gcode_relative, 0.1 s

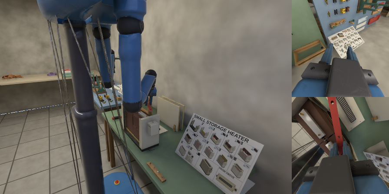R 328 21 298, 5 20 -98, 91 -42 -4, 19. L 288 624 467, 29 57 -77, 23 73 64, 46. Base. Camera -244 -877 708, 49 81 -32, 85 -52 0

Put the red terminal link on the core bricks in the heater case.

T1 G91 G1 X-5.6 Y11.9 Z-7.1 A1.0 B-0.9 C6.4 S0.5
